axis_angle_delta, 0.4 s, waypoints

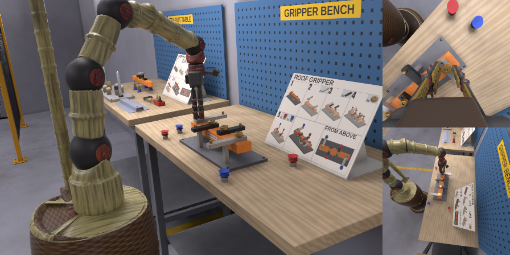R 533 256 125, 0 0 -100, 63 78 -1, 36. Base. Camera -117 -1114 521, 39 88 -29, 90 -43 -8

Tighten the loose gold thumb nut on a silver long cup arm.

position: 0.0 -0.1 0.0; rotation: 0.01 -0.02 1.00 19.7; gripper: 1.4
base: 0.0 0.0 0.0
